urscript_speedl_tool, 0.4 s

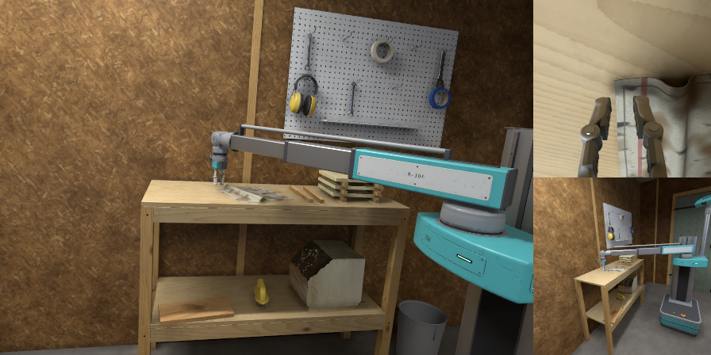R -189 328 1614, 1 100 1, 83 -1 56, 19. Camera 1242, 1 17 98, 100 -8 0

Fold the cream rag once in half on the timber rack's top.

speedl(in_tool([0.000, 0.000, 0.022, 0.00, 0.00, 0.00]), a=5)
rq_move(184)
